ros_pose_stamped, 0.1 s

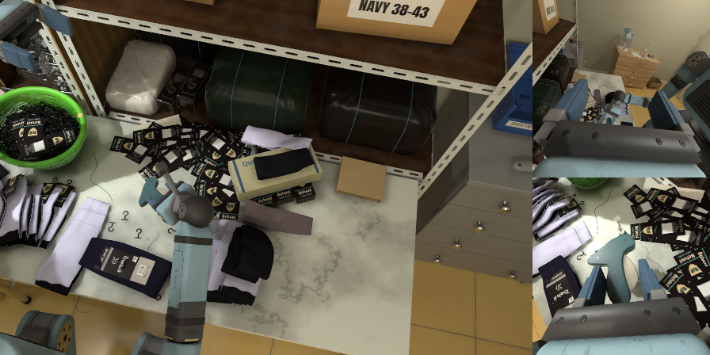R 533 -139 116, 37 66 -65, 87 -49 0, 50. L 609 31 537, -21 -98 -7, -97 20 12, 94. Camera 110 -441 1170, 45 5 -89, 20 -98 4
right_pose: {position: {x: 0.5328, y: -0.1389, z: 0.1162}, orientation: {x: -0.784, y: -0.460, z: -0.360, w: 0.210}}
right_gripper: {position: 0.0505}
left_pose: {position: {x: 0.6092, y: 0.0314, z: 0.5374}, orientation: {x: 0.493, y: -0.540, z: 0.396, w: 0.556}}
left_gripper: {position: 0.0940}

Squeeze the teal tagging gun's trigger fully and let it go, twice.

right_pose: {position: {x: 0.5486, y: -0.1775, z: 0.1482}, orientation: {x: -0.805, y: -0.422, z: -0.370, w: 0.193}}
right_gripper: {position: 0.0495}
left_pose: {position: {x: 0.6093, y: 0.0313, z: 0.5372}, orientation: {x: 0.493, y: -0.540, z: 0.396, w: 0.556}}
